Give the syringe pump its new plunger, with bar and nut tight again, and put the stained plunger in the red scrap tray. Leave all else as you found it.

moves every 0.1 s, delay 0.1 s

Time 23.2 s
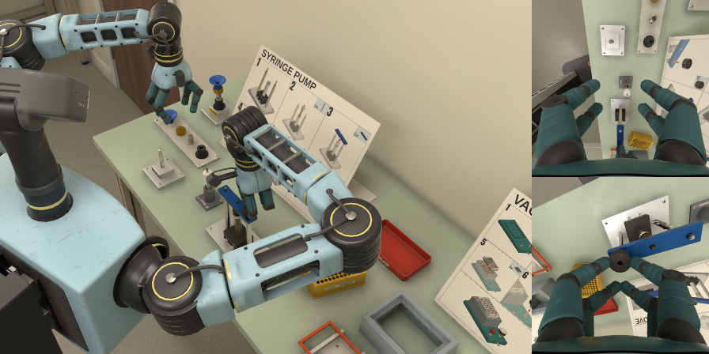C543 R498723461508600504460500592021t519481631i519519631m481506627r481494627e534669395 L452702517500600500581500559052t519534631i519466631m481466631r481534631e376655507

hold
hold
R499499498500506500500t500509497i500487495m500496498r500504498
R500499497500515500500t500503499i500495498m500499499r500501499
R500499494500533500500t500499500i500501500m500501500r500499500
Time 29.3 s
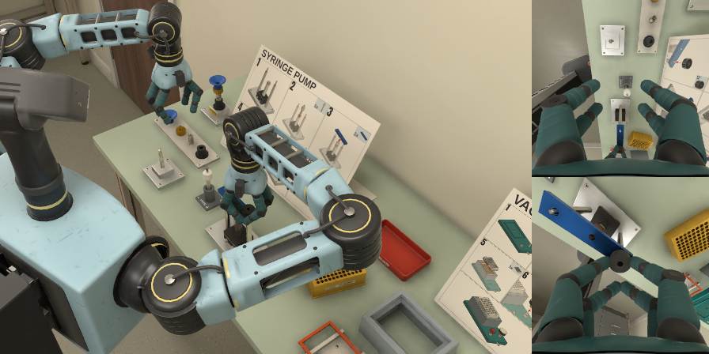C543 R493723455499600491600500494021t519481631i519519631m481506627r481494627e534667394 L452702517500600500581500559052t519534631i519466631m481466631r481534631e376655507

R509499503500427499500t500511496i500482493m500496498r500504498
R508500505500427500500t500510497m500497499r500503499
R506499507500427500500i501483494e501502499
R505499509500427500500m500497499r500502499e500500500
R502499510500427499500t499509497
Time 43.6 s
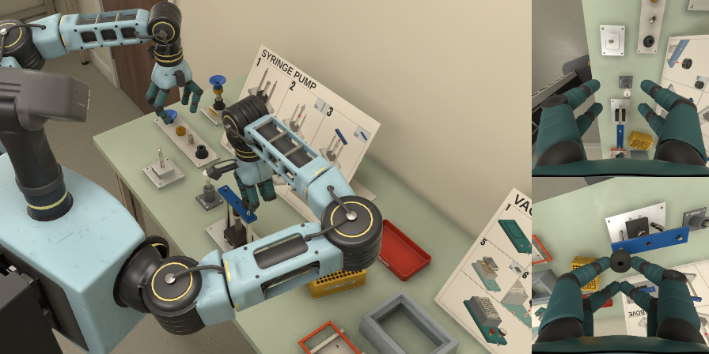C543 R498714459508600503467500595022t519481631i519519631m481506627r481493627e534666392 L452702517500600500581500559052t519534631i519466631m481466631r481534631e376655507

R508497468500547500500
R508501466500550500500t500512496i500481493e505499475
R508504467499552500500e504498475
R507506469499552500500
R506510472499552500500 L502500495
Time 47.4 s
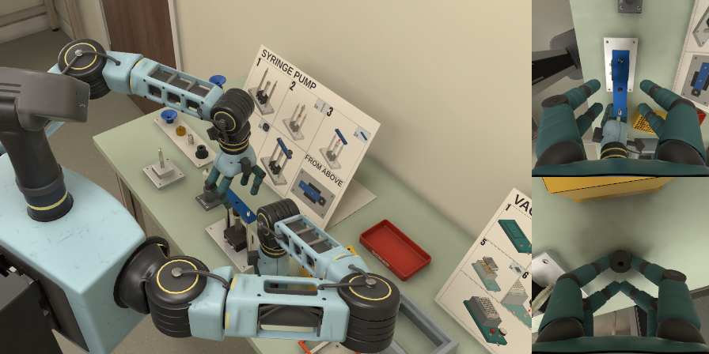C543 R504760435491600498519500402022t519481631i519520631m481506627r481493627e538682369 L487722468500600500581500559045t519530631i519469631m481469631r481531631e415659493

Rt500497500i500503500m500503500r500497500 L499518499t500495500i500505500m500505500r500495500
Rt500495500i500505500m500505500r500495500 L499518499t500495500i500505500m500505500r500495500
Rt500494500i500505500m500512502r500489502 L499514499t500495500i500505500m500505500r500495500
Rt500498500i500502500m500513503r500488503 L499508499t500495500i500505500m500505500r500495500
Rm500511503r500489503 Lt500495500i500505500m500505500r500495500
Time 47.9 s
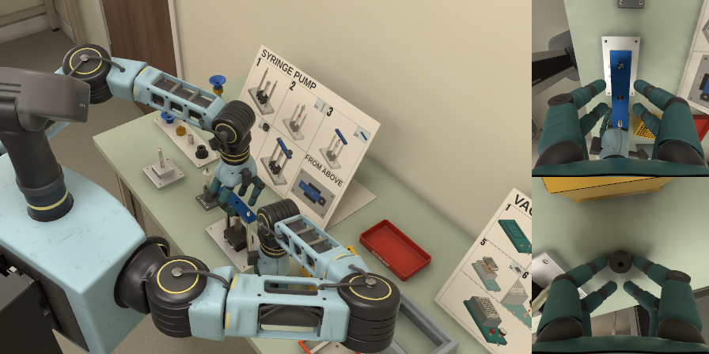C543 R504760435491600498519500402034t519475631i519525631m481516629r481484629e538682369 L487728468500600500582500558031t519523631i519475631m481476631r481525631e416662493

Rm500507502 Lt500495500i500505500m500505500r500495500
Rm500504501r500496501 L498500500t500495500i500505500m500505500r500495500
R499499500m500503501 Lt500495500i500505500m500505500r500495500
R499498500r500498501 L498499500t500501500i500505500m500505500r500495500
R499493500 L498494500t500501500i500499500m500499500r500498500
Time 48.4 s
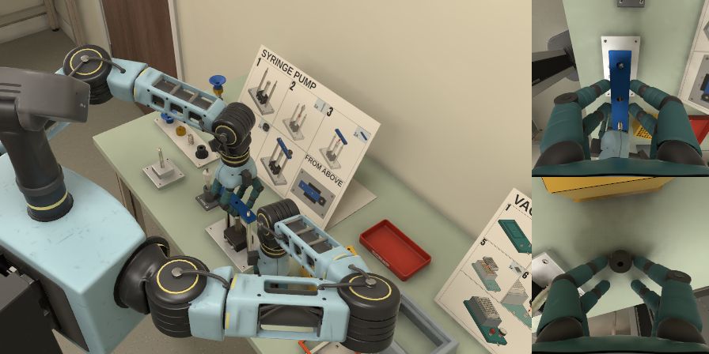C543 R504760435491600498519500402033t519476631i519525631m481523631r481477631e538682369 L487728468500600500582500558021t519518631i519481631m481481631r481519631e416662493

R499486500500501499500 L498489500t500493498i500509497m500509497r500491497
R498471500 L498483500t500485494i500518492m500519492r500482492
R498457499500500498500 L498478499t500481493i500526488m500527488r500475488
R498443500500500498500 L498470499t500483493i500526488m500526488
R498434500500500498500 L497463502
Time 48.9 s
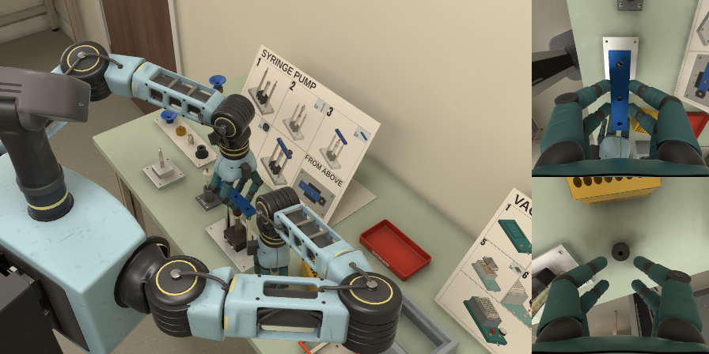C543 R504747435493600499519500402033t519476631i519525631m481524631r481475631e538678366 L487721468500600500581500558018t519516630i519482631m481482631r481517630e415659493

R497429501500500498500 L489460515
R495428504500500498500e498475507 L480463530
R487434515500500498500 L470473546
R478443529499500498500 L464485556
R469461544499500498500 L460493562
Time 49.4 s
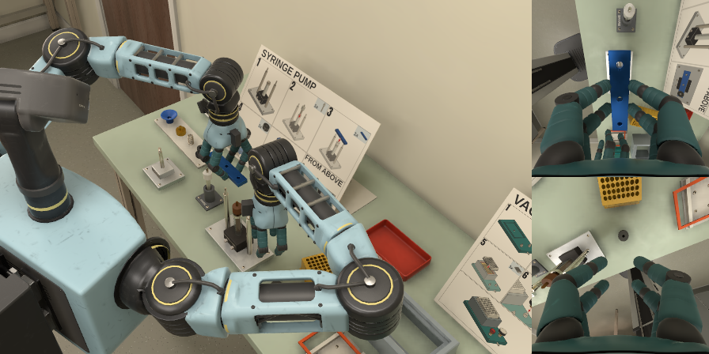C543 R501718439496600500518501402033t519476631i519525631m481524631r481475631e537668371 L479708481500600500582500558018t519516630i519482631m481482631r481517630e404654498

R462478554499500498500 L460497563
R458491559500500498500e481481574 L460497563
R458498558501500498500 L460497562
R465510548502500498500 L460496562
R474522534 L459496562
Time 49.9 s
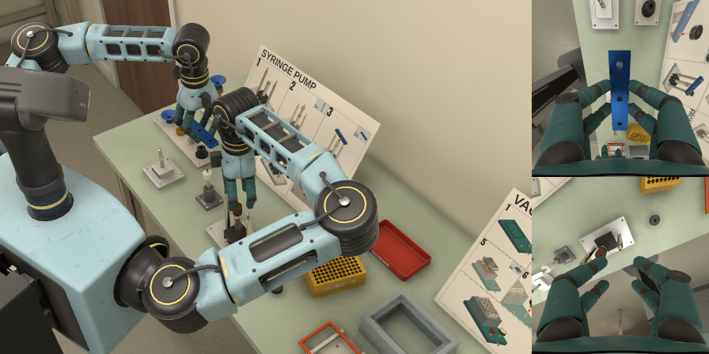C543 R486713463500600498518499402033t519476631i519525631m481524631r481475631e530660401 L463706509501600499582500558018t519516630i519482631m481482631r481517630e386656506

R485531519 L460496562e473503505
R494534508 L462496560
R499531501 L465496555
R500526499 L469497548
R500521498 L477498537
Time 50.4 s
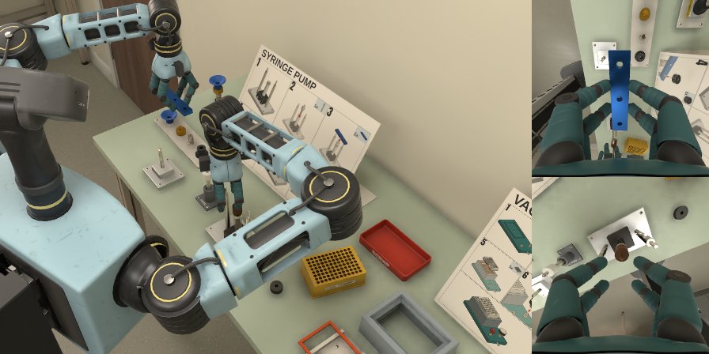C543 R482725468500600499518499402033t519476631i519525631m481524631r481475631e528664407 L449705533501600499582500558018t519516630i519482631m481482631r481517630e377658508

R499516499 L484499525
R500510498 L492499513
hold
hold
L500499498
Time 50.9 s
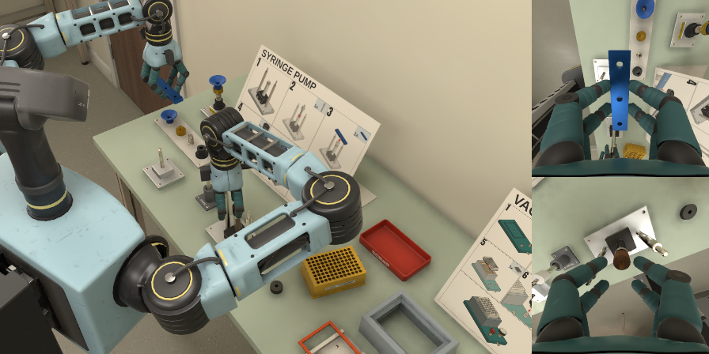C543 R482731468500600500518500402033t519476631i519525631m481524631r481475631e529667407 L444705542500600500582500558018t519516630i519482631m481482631r481517630e375659508

hold
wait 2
L500499498
R501500498 L501499497
hold
hold
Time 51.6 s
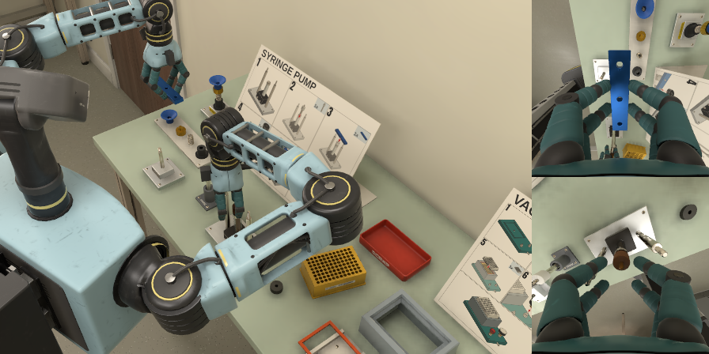C543 R483731468500600500518500402033t519476631i519525631m481524631r481475631e529667407 L444705542500600500582500558018t519516630i519482631m481482631r481517630e375659508

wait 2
R499502499t500506500i500493500m500495500r500506500
R499504499t500510500i500489500r500511500
R499504498t500505500i500494500m500495500r500505500
Rt500505500i500494500m500495500r500506500
Rt500499500i500499500m500495500
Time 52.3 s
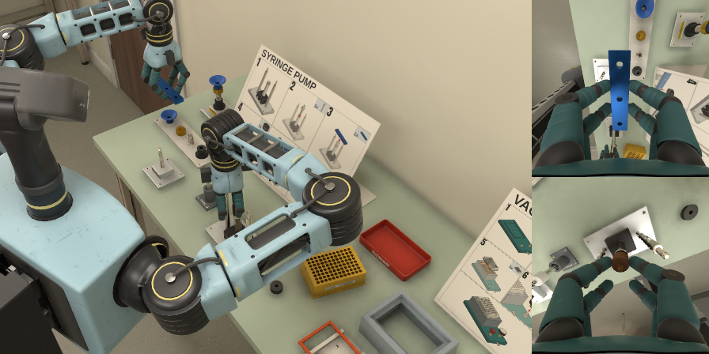C543 R482732468500600500518500402019t519482631i519518632m481519631r481483631e529668407 L444705542500600500582500558018t519516630i519482631m481482631r481517630e375659508

R499499499t500504499i500493498m500495499r500506499
R499494499t500510496i500483493m500487494r500514494
R500487499t500516493i500475488m500480490r500521489
R500478499t500517492i500474487m500480490r500520489
R500472499t500517493i500473487r500514492
